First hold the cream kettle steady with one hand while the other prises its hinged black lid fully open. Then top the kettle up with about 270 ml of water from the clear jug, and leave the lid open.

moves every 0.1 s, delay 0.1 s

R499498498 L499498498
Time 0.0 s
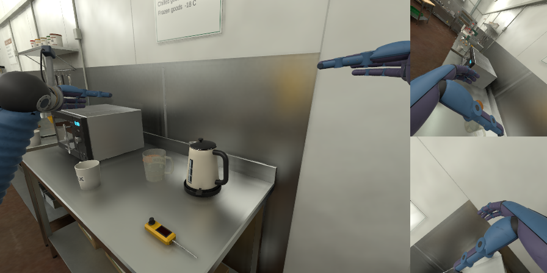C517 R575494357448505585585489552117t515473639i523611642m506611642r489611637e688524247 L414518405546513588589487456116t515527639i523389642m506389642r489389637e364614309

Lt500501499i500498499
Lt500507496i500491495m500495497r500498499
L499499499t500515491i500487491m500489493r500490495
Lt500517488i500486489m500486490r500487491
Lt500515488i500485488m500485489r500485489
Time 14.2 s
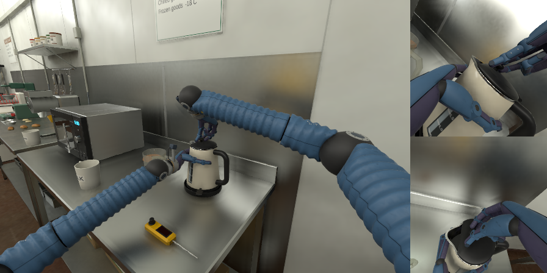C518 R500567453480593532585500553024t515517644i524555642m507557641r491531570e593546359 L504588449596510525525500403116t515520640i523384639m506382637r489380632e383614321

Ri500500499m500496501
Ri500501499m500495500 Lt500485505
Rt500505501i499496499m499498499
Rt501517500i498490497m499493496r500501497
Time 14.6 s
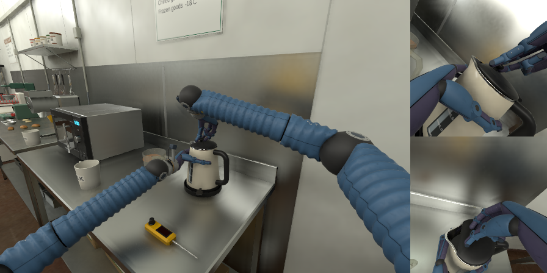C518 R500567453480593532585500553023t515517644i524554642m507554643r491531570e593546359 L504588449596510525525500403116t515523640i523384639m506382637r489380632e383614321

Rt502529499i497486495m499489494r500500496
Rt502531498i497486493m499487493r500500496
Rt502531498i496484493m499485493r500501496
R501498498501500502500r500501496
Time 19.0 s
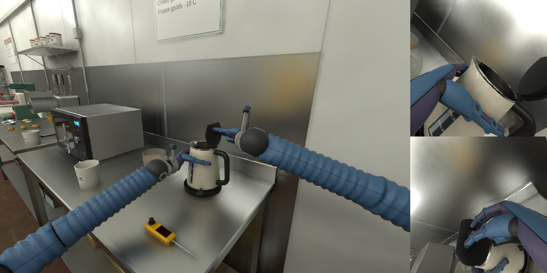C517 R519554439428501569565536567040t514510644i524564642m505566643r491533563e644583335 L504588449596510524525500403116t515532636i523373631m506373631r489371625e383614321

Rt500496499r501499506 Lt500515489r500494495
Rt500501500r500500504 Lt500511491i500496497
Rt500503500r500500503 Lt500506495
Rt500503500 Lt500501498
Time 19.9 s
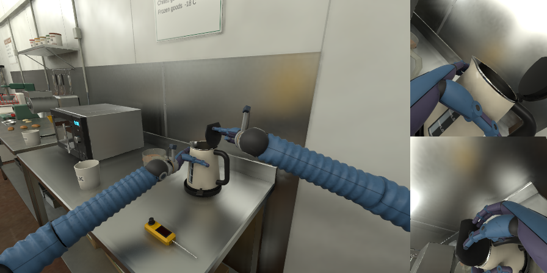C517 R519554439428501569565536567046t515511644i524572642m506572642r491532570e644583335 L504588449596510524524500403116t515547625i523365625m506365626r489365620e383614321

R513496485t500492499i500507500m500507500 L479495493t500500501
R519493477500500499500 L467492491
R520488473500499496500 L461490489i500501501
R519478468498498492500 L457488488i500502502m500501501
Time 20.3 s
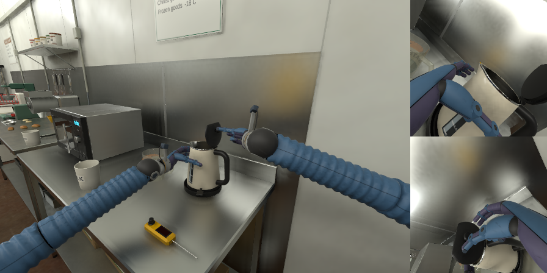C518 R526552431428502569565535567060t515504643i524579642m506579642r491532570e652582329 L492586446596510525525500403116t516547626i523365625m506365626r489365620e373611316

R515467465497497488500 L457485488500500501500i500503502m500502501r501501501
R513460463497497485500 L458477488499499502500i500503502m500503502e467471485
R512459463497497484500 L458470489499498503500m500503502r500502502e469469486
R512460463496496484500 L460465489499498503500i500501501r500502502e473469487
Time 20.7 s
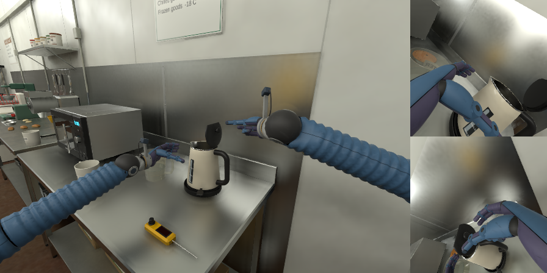C517 R533539417427519566569524568060t515504643i524579642m506579642r491532570e659569324 L475578442596512526527500404116t516547626i523369628m506368628r490366622e359601309

R511463465496496485500 L460466491499497504500r500502502e476471487
R510468472497497488500 L457470496499497504500
R506477479498498491500 L452483502498496505500r500501501
R502487488499499494500 L451499509498496504500
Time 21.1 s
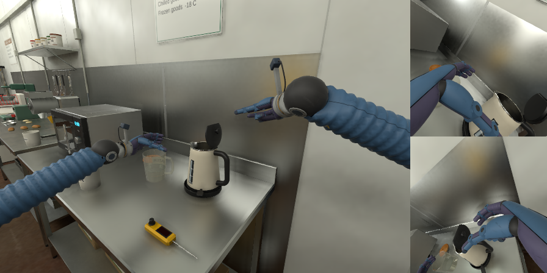C517 R537528405429534562569515571060t515504643i524579642m506579642r491532570e662560321 L456568441593519531531499405116t516547626i523369628m506369628r490368624e349591303

L453511515499497504500
L458522519499497504500e495499495
L461527520499497503500e498503497
L465531520499497503500
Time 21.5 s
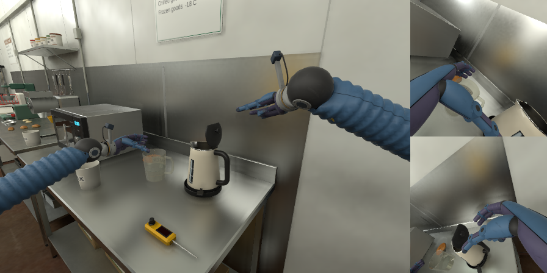C517 R538527404430536561569514571060t515504643i524579642m506579642r491532570e662559320 L439576448591524534535499406116t516547626i523369628m506369628r490368624e346589300

L467532520499497503500
R500498498 L470533520499498503500
L472531519500498502500
L478525516500498502500
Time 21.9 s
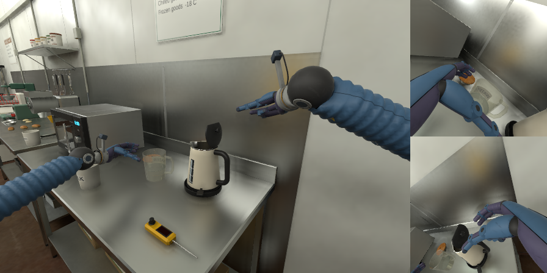C517 R538526404430536562569514571060t515504643i524579642m506579642r491532570e662559320 L425590457589528536538500407116t516547626i523369628m506369628r490368624e348595301

L484517511
L492508505
L497502500500499500500
hold
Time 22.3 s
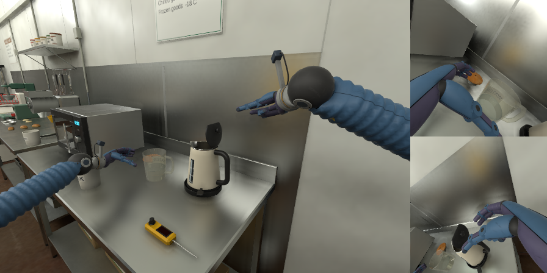C517 R538526404430536562569514571060t515504643i524579642m506579642r491532570e662559320 L421596461588529537539500408116t516547626i523369628m506369628r490368624e350598301

hold
L500498499
L504500501t500496504i500503503m500503503r500504503
L511505505t500494505i500505504m500504504r500505504e509500509
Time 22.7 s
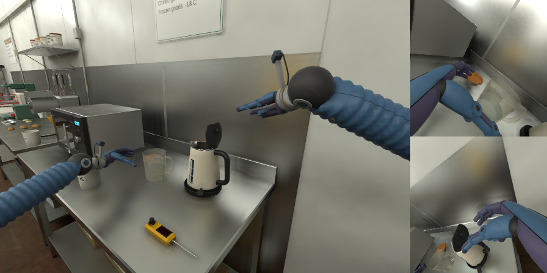C517 R538526404430536562569514571060t515504643i524579642m506579642r491532570e662559320 L421596461588529538539500408116t516546627i523370629m506370629r490369625e350598302

L519510508t500494505i500505504m500505504r500505504e514502514
L524513511t499495504i500505504m500505504r500505504
L528516512i500505504m500505504r500505503
L528515512t499497501i500503501m500502500r500503502
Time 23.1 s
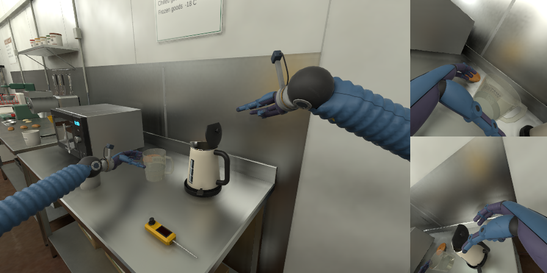C517 R538527404430536562569514571060t515504643i524579642m506579642r491532570e662559320 L431602466588529538539500408116t516533636i523377635m506377635r490376630e356599307

L527511511t500505497i500502501m500502501r500502501
L524507510r500500501
L522503508t500502499
L519501507
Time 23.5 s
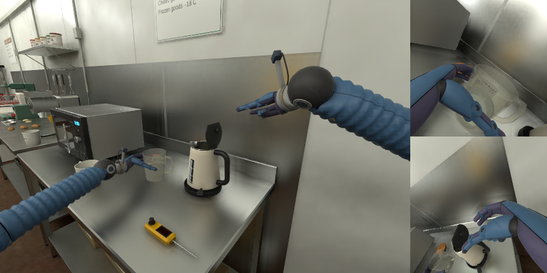C517 R538527404430536562569514571060t515504643i524579642m506579642r491532570e662559320 L441606470588529537539500408116t515537633i523378636m505378636r490377632e363601313

L513500504e512499510
L506499501r500500499
hold
hold
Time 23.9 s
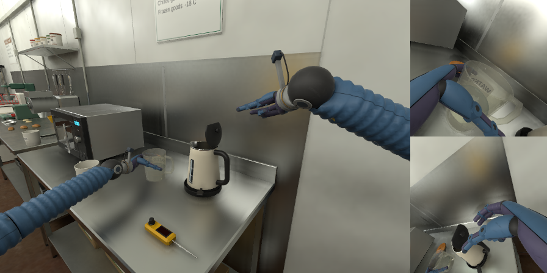C517 R538526404430536562569514571060t515504643i524579642m506579642r491532570e662559320 L444607472588529538539500408116t515538633i523378636m505378636r490378631e365600315

hold
Lt500502499i500501501m501501501r500501501
Li500505503m501505503r500505503
Li500505503m500505503
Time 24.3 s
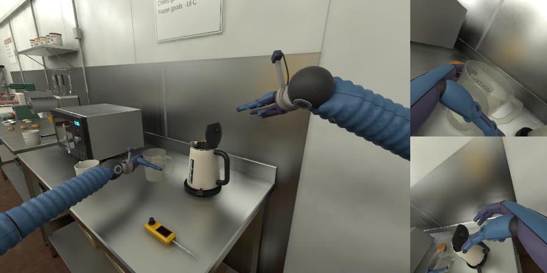C517 R538526404430536562569514571060t515504643i524579642m506579642r491532570e662559320 L444607472588529538539500408116t515538633i523380637m506380637r490379632e365600315

Li500505503m500505503r500505503
Lt500503498i500504503m500505503r500504503
Li500505503m500505503r500504503
Li500505502m500505502r500505502
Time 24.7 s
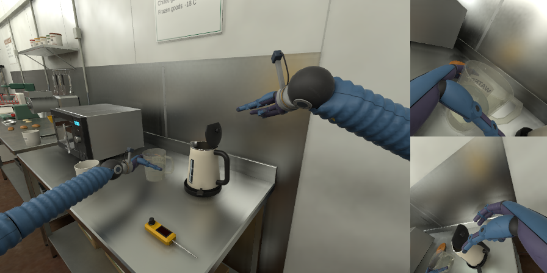C517 R538527404430536562569514571060t515504643i524579642m506579642r491532570e662559320 L444607472588529538539500408116t515540632i523387641m506387641r490385636e365600315

Li500506501m500505501r500506501
Li501500500m500505500
Li500499500m500505500r500504500
Li500498500m500505500r500506500
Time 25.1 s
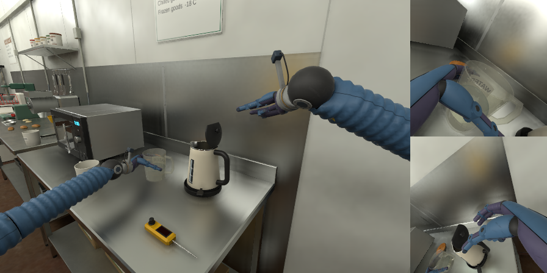C517 R538527404430536562569514571060t515504643i524579642m506579642r491532570e662559320 L444607472588529538539500408116t515541631i523389642m506394642r490392637e365600315

Lm500505500r500506500
Lm500505500r499506500
Lt500491505i500507501m500502500r500502501
Lt500480509i499513502m500505500r500504501
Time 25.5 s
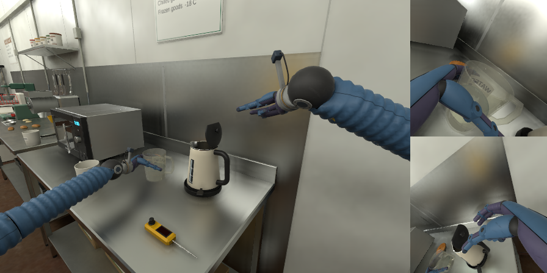C517 R538527404430536562569514571060t515504643i524579642m506579642r491532570e662559320 L444607472588529538539500408116t515539632i523390642m506397642r490396637e365600315

Lt500473511i499517502m500509500r500505501
Lt500478509m500511500r500506501
Lt499482508i500514503m500513500r500507501
Lr500508501
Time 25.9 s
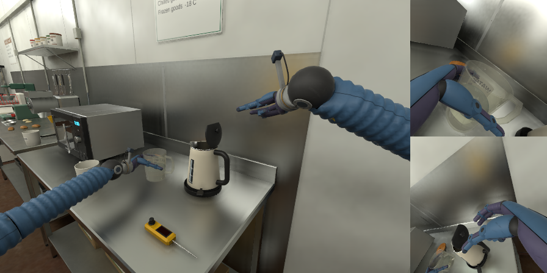C517 R538526404430536562569514571060t515504643i524579642m506579642r491532570e662559320 L444607472588529538539500408116t515529638i522394642m506396642r490395638e365600315

hold
hold
hold
hold
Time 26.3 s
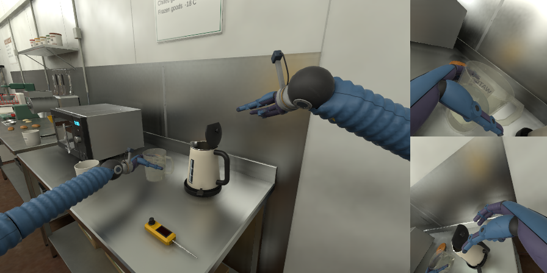C517 R538527404430536562569514571060t515504643i524579642m506579642r491532570e662559320 L444607472588528538539500408115t514527639i523396643m506398643r490397638e365600315

Lt500489504r500506500
hold
Lt500490504i500512502
hold
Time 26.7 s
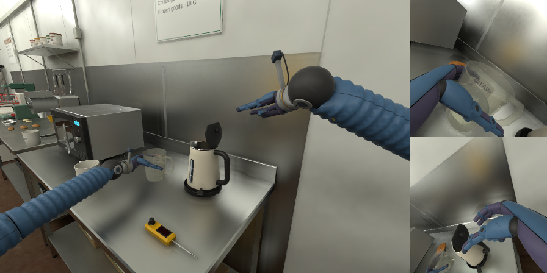C517 R538527404430536562569514571060t515504643i524579642m506579642r491532570e662559320 L444607472588528538539500408116t514529638i523396643m506398643r490397638e365600315

Lt500489504r500507500
hold
Lt500488505i499511502r500506500
hold
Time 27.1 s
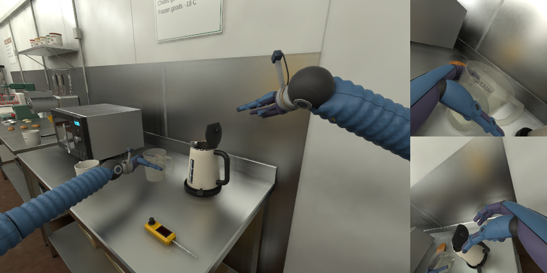C517 R538526404430536562569514571060t515504643i524579642m506579642r491532570e662559320 L444607472588528538539500408116t514532636i523396643m506398643r490397638e365600315

hold
L500488498
L501476499t500491504r500507500
L505460502500497500500
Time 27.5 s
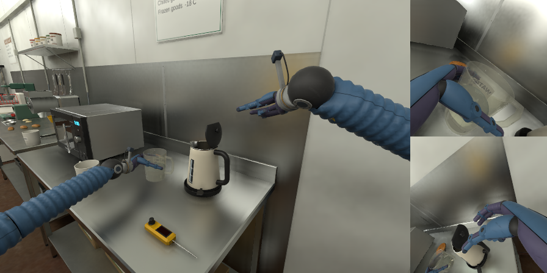C518 R538527404430536561569514571060t515504643i524579642m506579642r491532570e662559320 L445603472588529538539500408116t513530637i522399644m505400643r489398638e365599315

L511450506500494501500
L520448511500491501500
L526452515500488501500t502489505i500507501m500508500r501505500
L533458517500486501500
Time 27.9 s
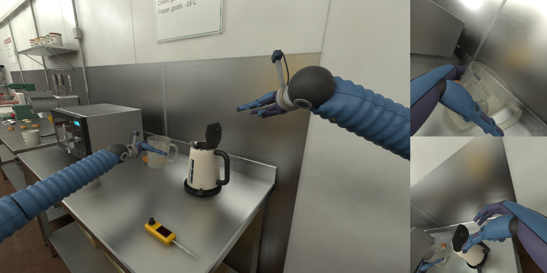C517 R538526404430536562569514571060t515504643i524579642m506579642r491532570e662559320 L452585478583529548550500413116t513532636i522399644m505400643r489398638e370592321

L536459518502484501500e544502526
L538463512506485504500t502481506i500516499m501516498r501507501e544505524
L537468505510487508500e540508519
L533475497513489511500t501483505i500515500r501508501e533512513
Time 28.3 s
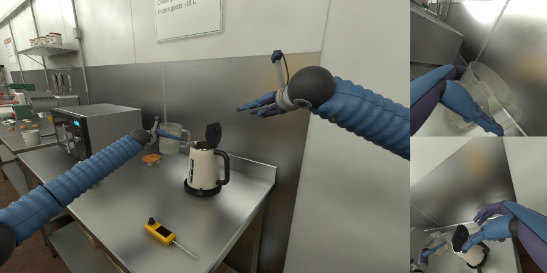C518 R538527403430536561569514571060t515504643i524579642m506579642r491532570e662558320 L466571484570530565566509425107t516522640i522400643m505400643r489398638e385593329

L529480493515491512500t499487503i500516501m500517498e527514509
R498498498 L525486489515495512500e520516505
L522489486515497512500e514516502
L517488486514499513500t498489503r501507500
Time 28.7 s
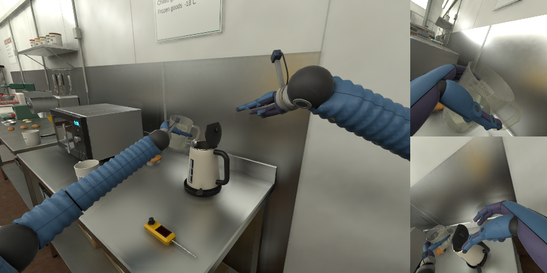C518 R537526403430536562569514571060t515504643i524579642m506579642r491532570e661558320 L476564481558526577568536436104t516519641i522400643m505400643r489399638e392599331

L513488486514500513500
L511488486513500512500
L512488485513500512500
L516486482513500512500t498487503e504508499
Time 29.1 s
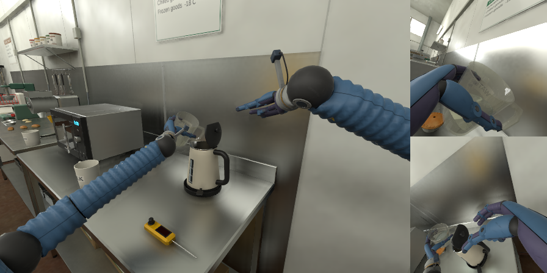C518 R537526403430536562569514571060t515504643i524579642m506579642r491532570e661558320 L482560476554521582560559446106t515521640i522400643m505401643r489399638e393603330

L518488479513500512500e503508499
L516490481511501510500e503507499
L511493486509501508500e503506499
L505494491505500505500
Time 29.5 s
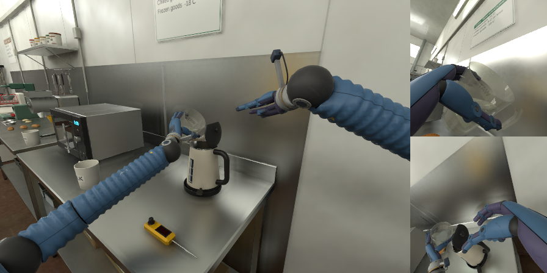C518 R537526403430536562569514571060t515504643i524579642m506579642r491532570e661558320 L488557470551516584550575456104t515519641i522400643m505401643r489399638e393605330

L501496495502500502500
hold
L499497499
hold
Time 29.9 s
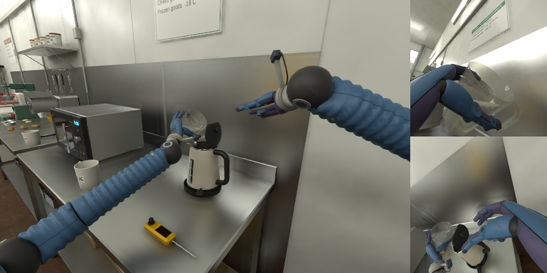C518 R537527403430536562569514571060t515504643i524579642m506579642r491532570e661558320 L489557469551515585549576457104t515519641i522400643m505401643r489399638e393605329

Lt497488503m501516499
hold
hold
hold
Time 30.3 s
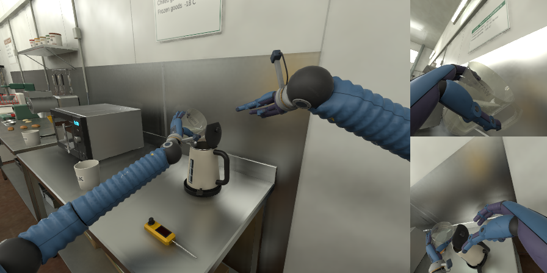C518 R537527403430536562569514571060t515504643i524579642m506579642r491532570e661558320 L489557469551515585549576457104t514519641i522400643m505401644r489398638e393605329

hold
hold
hold
hold
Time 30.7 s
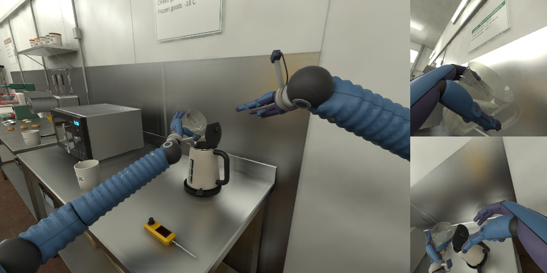C518 R537527403430536562569514571060t515504643i524579642m506579642r491532570e661558320 L489557469551515585549576457104t514519641i522400643m505401644r489398638e393605329

hold
hold
hold
hold
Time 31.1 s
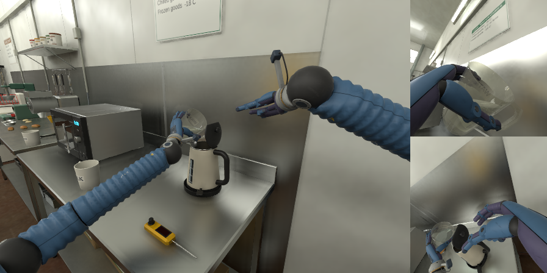C518 R537527403430536562569514571060t515504643i524579642m506579642r491532570e661558320 L489557469551515585549576457104t514519641i522400643m505401644r489398638e393605329

hold
L499495497504500504500
L498494495507500507500
L497494494508500508500
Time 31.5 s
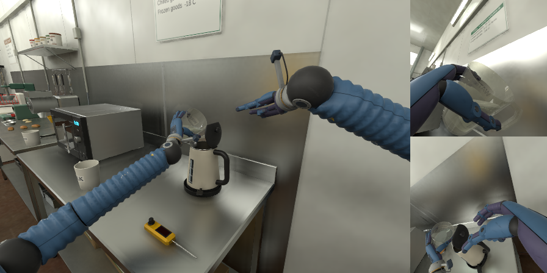C518 R537527403430536562569514571060t515504643i524579642m506579642r491532570e661558320 L489556468550513585545580461104t514519641i522400643m505401644r489398638e392606329

L498494494508500508500
L499495495509500508500
L500496496508500508500e504506499
L500496497506500506500e503503500
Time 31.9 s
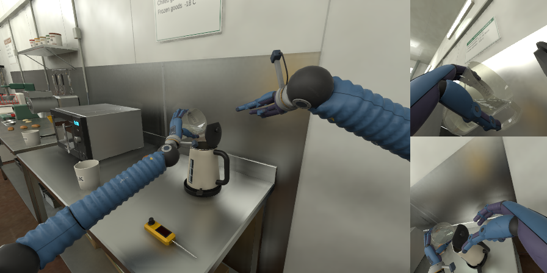C518 R537527404430536562569514571060t515504643i524579642m506579642r491532570e661558320 L489555467549509587536589470104t514519641i522400643m505401644r489398638e392609328

L500495498504500503500e503501501
L499497498502500502500
L499496498502501502500
L499496498502501502500
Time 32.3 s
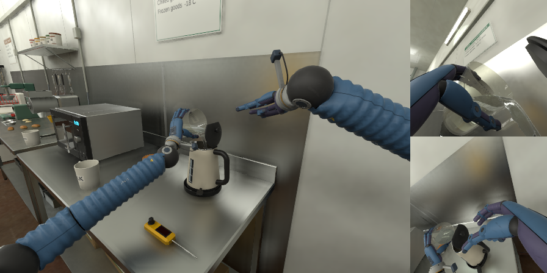C518 R537526403430536562569514571060t515504643i524579642m506579642r491532570e661558320 L489554467549508587532591474104t514519641i522400643m505401644r489398638e392608328

L500497498502500502500
L500496497502500502500t501476506i500522499m500520497r500503499
L500496497502500502500t501473506
L499497498503500502500
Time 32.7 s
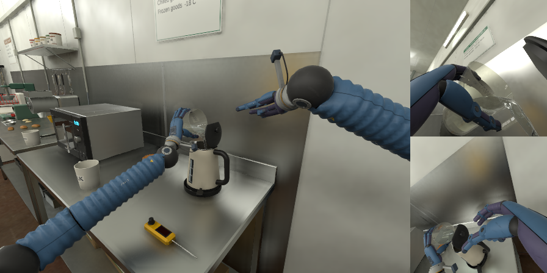C518 R537526403430536562569514571060t515504643i524579642m506579642r491532570e661558320 L489554467549507587530592476106t514522640i523401642m505401643r489398638e392609328

L499497498503500502500
L499497498502500502500
L500496498502500502500
L500497497502500503500
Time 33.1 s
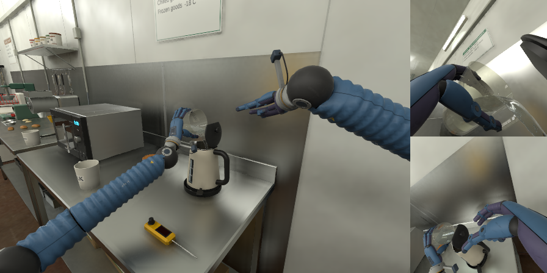C518 R537526403430536562569514571060t515504643i524579642m506579642r491532570e661558320 L489554467548505587527594479106t514521640i523400642m505401643r489398637e393610328

L500497497502500502500
L499497498502500502500
L500497498502500502500
L499497498502500502500
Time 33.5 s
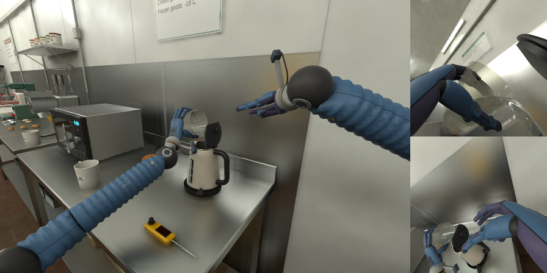C518 R537526403430536562569514571060t515504643i524579642m506579642r491532570e661558320 L490554466548504587524595482106t514521640i523400642m505401643r489398637e393610328

L499497498502500502500
L499497498502500502500
L500497497502500502500
L500497497502500502500
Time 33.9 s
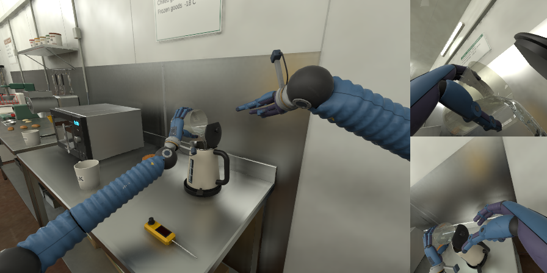C518 R537526403430536562569514571060t515504643i524579642m506579642r491532570e661558320 L490554466548503588522596484106t514521640i523400642m505401643r489398637e393611327

L500497497502500502500
L499497498503500502500
L499497498503500502500e502499501
L500497498502500502500
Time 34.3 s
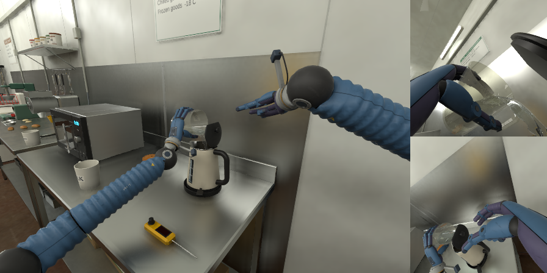C518 R537526403430536562569514571060t515504643i524579642m506579642r491532570e661558320 L490554466548502588519597488106t514521640i523400642m505401643r489398637e393611327

L500497497502500502500
L500498497502500502500
L500498498502500502500
L500497498502500502500
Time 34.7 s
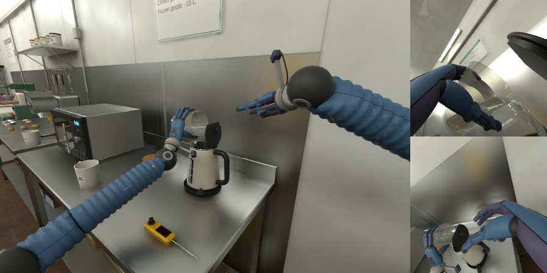C518 R537526403430536562569514571060t515504643i524579642m506579642r491532570e661558320 L490554466548501588517598490106t514521641i523400642m505401643r489398637e392610327

hold
L498497499497500497500
L496497500492500493500
L496497501489500489500
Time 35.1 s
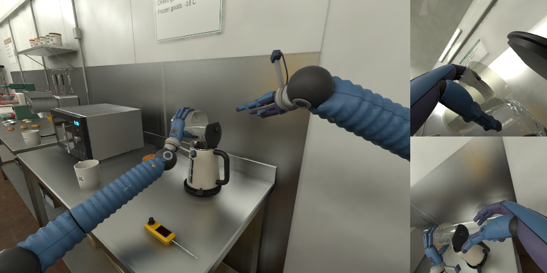C518 R537526404430536562569514571060t515504643i524579642m506579642r491532570e661558320 L490554466548503588520597486106t514521641i523400642m505400643r489398637e393611327

L495498502487500488500
L496500502486500487500e502494503
L496500501486500487500e500491503
L497501500486500487500e501492503
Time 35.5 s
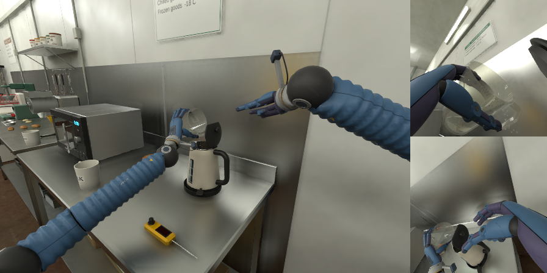C517 R537527404430536562569514571060t515504643i524579642m506579642r491532570e661558320 L489555467550510586538587468106t514521641i523400642m505400643r489398637e393609328

L496501501486499487500
L489502509486499487500e502491504
L482504517486500487500e502489505
R499498499 L478507520486500487500e501490504
